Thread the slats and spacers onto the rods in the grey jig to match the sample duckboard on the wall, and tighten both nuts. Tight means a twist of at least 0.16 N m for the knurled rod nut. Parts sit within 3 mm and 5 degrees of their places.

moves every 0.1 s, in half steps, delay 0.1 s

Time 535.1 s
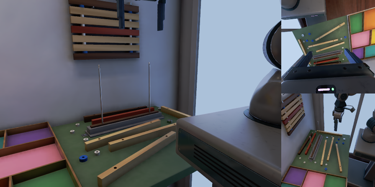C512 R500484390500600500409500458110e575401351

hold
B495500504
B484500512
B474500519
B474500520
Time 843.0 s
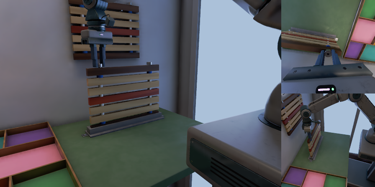C512 R459513430500600500421500439023e533431388

R503498503499606498500
R503498503499608498500
R503498501500608500500
R503498501500608500500
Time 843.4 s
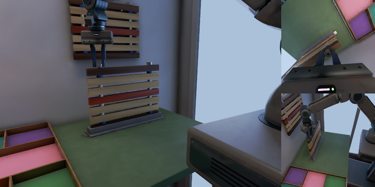C512 R459513431500600500403500525023e529430383

R503498501500608500500
R503498501500606500500
R503498501500606500500
R503498501499608498500e488502485
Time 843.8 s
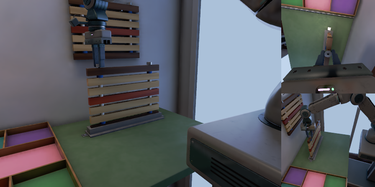C512 R459513431500600500443500582023e526430379

R503498501499608498500
R503498501500608500500
R503498501502608499500
R503498501500606500500
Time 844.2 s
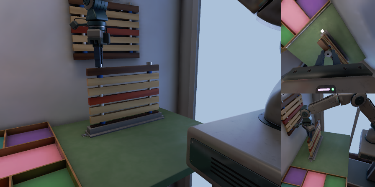C512 R459513431500600500530500595023e523431375

R503498501500582500500
R503498501499540498500
hold
hold
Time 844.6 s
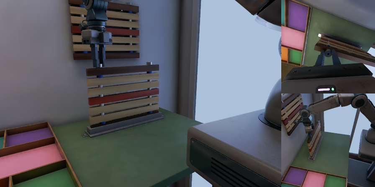C512 R459513431500600500555500584023e521431373

R503498501500500500500
hold
hold
R503498501500498500515
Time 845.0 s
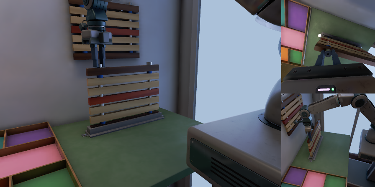C512 R459513431500600500555500583023e521431373

hold
hold
R500500500
R500500500500476500500
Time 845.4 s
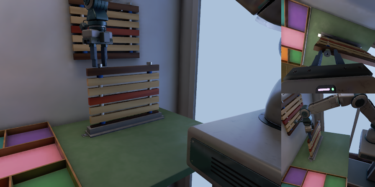C512 R459513431500600500555500584038e522431373

R500500500500432500500
R500500500500402500500
R500500500500394500500
R500498500500392500500
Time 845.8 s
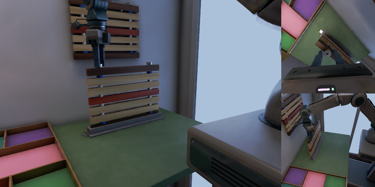C512 R459513431500600500495500600038e524431376

R500498500500392500500
R502498499500394500500
R500500500500394500500
R500500500500392500500
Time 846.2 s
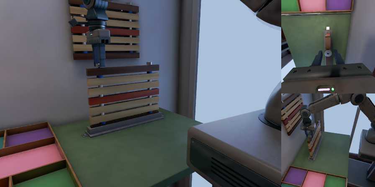C512 R459513431500600500418500557038e527430380

R500502500500392500500
R500500500500394500500e519502527
R500500500500394500500
R501500502500392500500
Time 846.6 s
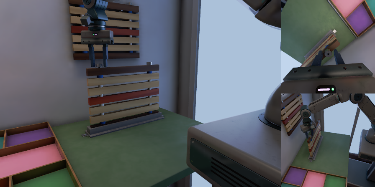C512 R459513431500600501401500490038e531430385

R500500500499392498500
R499498498499394498500
R500500500500394500500
R502500499498392501500
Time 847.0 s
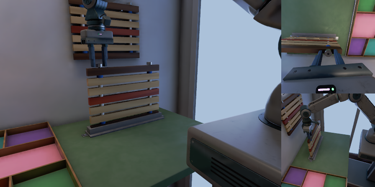C512 R459513431500600500447500415038e533431389

R502500499498392501500
R500500500500394500500
R500500500500394500500
R498500501500392500500
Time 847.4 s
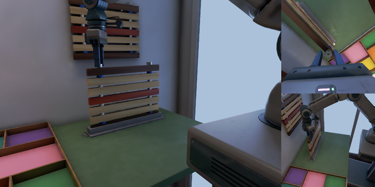C512 R459513431500600500525500403038e536433394

R501500502500392500500
R500500500500392500500
R500500500500394500500
R500500500500394500500e515516527
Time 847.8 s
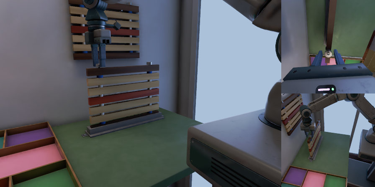C512 R459513431500600500588500452038e538436398

R500500500500392500500
R503500501501392502500
R502500499501394502500
R500500500500394500500
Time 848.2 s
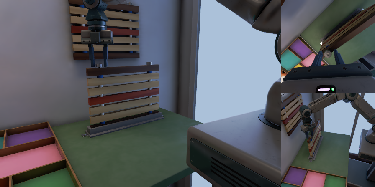C512 R459513431500600500598500520038e542439404

R500500500500392500500
R500500500500392500500
R500500500500394500500
R500500500500418500500
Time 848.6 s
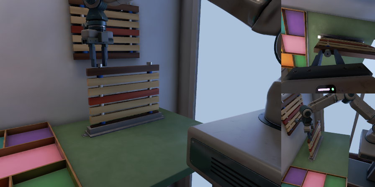C512 R459513431500600500546500589038e543442408

R500500500500460500500
hold
R500500500
hold
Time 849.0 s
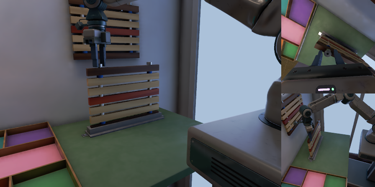C512 R459513431500600500537500593038e543443409

hold
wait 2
R500500500500500500462
hold
hold
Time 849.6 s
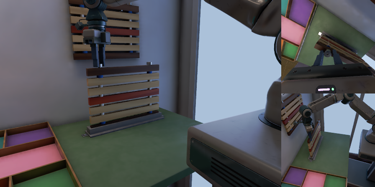C512 R459513431500600500537500593024e543443409

hold
R503500501500524500500
R503500501500566500500e497492493
R503500501500596500500
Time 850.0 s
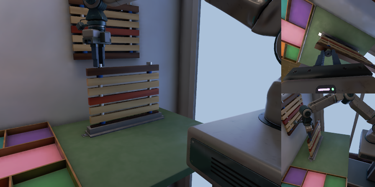C512 R459513431500600500564500577024e543442408

R503500501500608500500
R503500501499608498500
R503500501499608498500
R501500502500608500500
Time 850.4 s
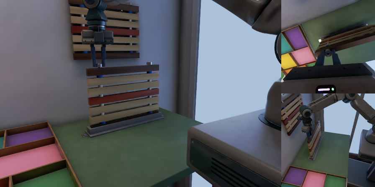C512 R459513431500600499600500506024e541439403

R503500501502608499500
R503500501502608499500
R503500503500608500500e492490484
R503498503500608500500
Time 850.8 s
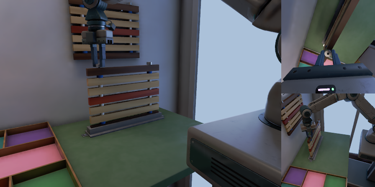C512 R459513431499600500573500432024e539435399

R503498503500608500500
R503498501499608498500
R503498501499608498500
R503498501500608500500
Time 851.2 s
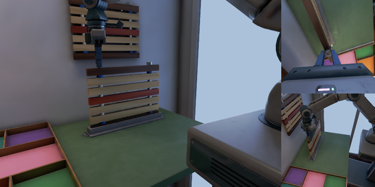C512 R459513431500600500511500401024e536433394

R503498501500608500500
R503498501499608498500
R503498501499608498500
R503498501500608500500
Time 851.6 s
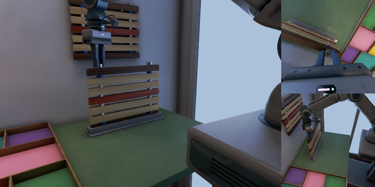C512 R459513431500600500428500431024e533431389

R503498501500606500500
R503498503500606500500
R503498503500608500500
R503498501500608500500e488498485
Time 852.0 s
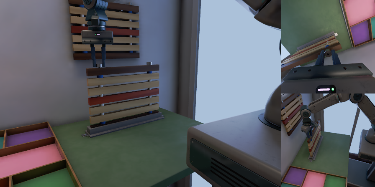C512 R459513431500600500400500494024e530430384

R503498501500608500500
R501498502500608500500
R501498502499606498500
R501498502499606498500
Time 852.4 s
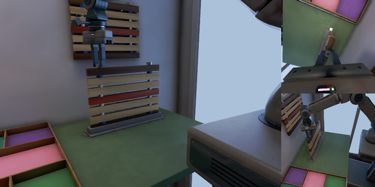C512 R458513431500600499434500575024e527431381

R503498501502608499500
R502498499502608499500
R503498501500606500500
R503498501500606500500
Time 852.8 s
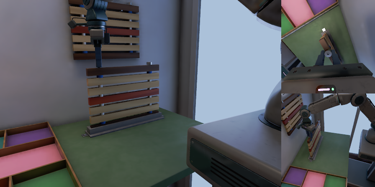C512 R459513431500600500498500600024e524431376

R502498499500608500500
R502498499500584500500
R503498501500540500500
hold
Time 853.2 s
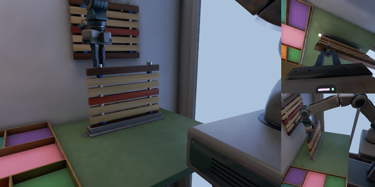C512 R459513431499600500554500584024e521431373

hold
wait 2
R503498501499500498515
hold
R500498500
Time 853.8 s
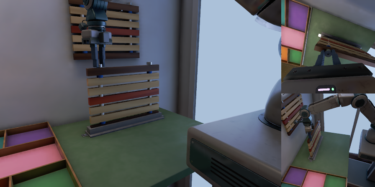C512 R459513431500600500554500584039e521431373

hold
R499502498500492500500
R502500499500454500500
R503500501500414500500
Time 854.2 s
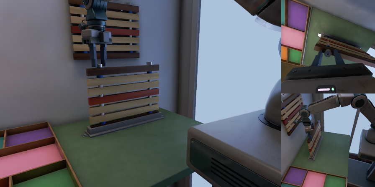C512 R459513431500600500548500588039e522431374

R500500500500396500500
R500500500500394500500
R500498500500394500500
R500498500498392501500
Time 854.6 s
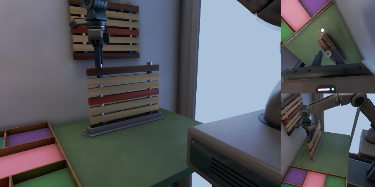C512 R459513431501600500464500593039e525431377

R500500500498392501500e521498526
R502500499500394500500
R503500501500394500500
R502500499500394500500
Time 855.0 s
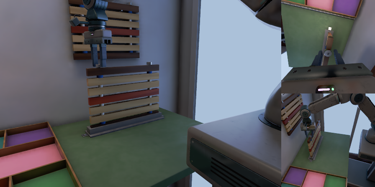C512 R459513431500600500408500538039e529430382

R500500500500394500500
R500500500500392500500
R500500500500392500500
R500500500500394500500
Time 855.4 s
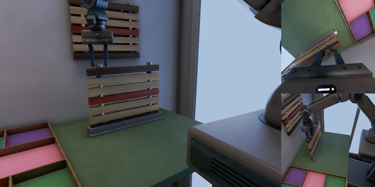C512 R459513431500600500405500469039e532431386

R500500500500394500500
R500500500500392500500
R500500500500392500500
R500498500500394500500
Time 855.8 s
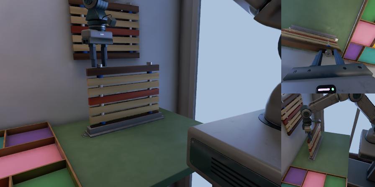C512 R459513431500600500457500410039e535432391

R500500500499394498500
R500500500499394498500e513514527
R500500500500392500500
R503500501500392500500
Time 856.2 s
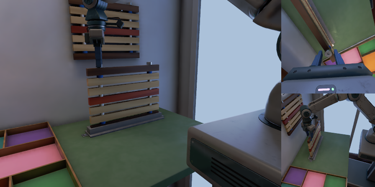C512 R459513431500600500545500411039e537434396

R502500499500394500500
R500498500500394500500
R500500500500392500500
R501500502500392500500
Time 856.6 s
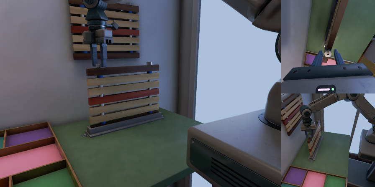C512 R459513431500600500596500471039e540436400

R500500500500394500500
R500500500500394500500
R500500500500394500500e512520525
R500500500500394500500
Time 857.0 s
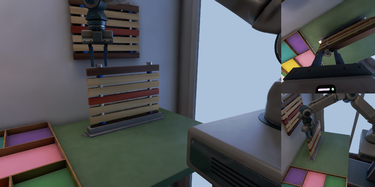C512 R459513431500600500592500540039e542440405

R500502500498392501500
R499500498498400501500
R500500500500438500500
R503500501500478500500
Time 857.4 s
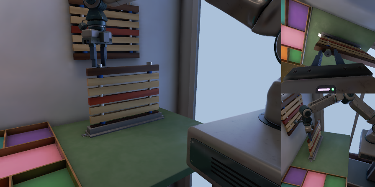C512 R459513431500600500541500591039e544443409

hold
hold
hold
hold
hold
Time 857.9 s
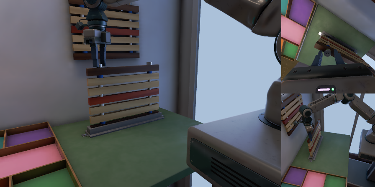C512 R459513431500600500537500593039e544443409

R500500500500500500462
hold
hold
hold
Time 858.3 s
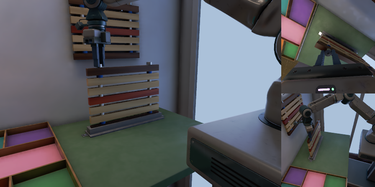C512 R459513431500600499537501593024e544443409

R500500500502524499500
R500500500502568499500
R500500500500600500500
R501500502500608500500
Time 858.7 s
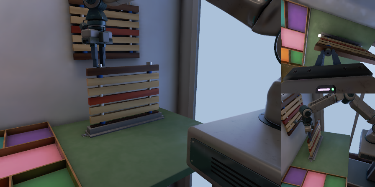C512 R459513431500600500573500568024e543441406

R503500501500608500500
R503500501500610500500e494486483
R503500503500610500500
R503500503500610500500
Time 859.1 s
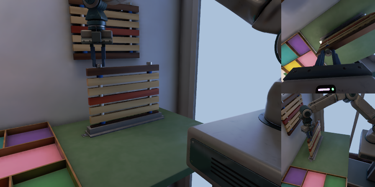C512 R459513430499600500600501493024e541438402

R503500503501610497500
R505500502501610497500
R506500504500610500500
R506500504500610500500
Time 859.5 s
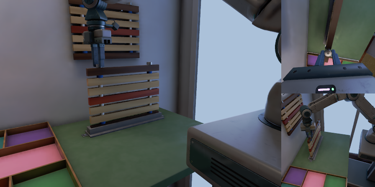C512 R459513430499600500554500416024e538434397

R506500504499608498500
R504500505499608498500
R503500503501610497500
R503500503501610497500
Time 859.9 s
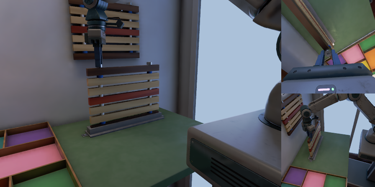C512 R459513430499600500485500401024e535432392

R503500503499610498500e490496485
R503498503500610500500
R505498502500608500500
R504500500500608500500
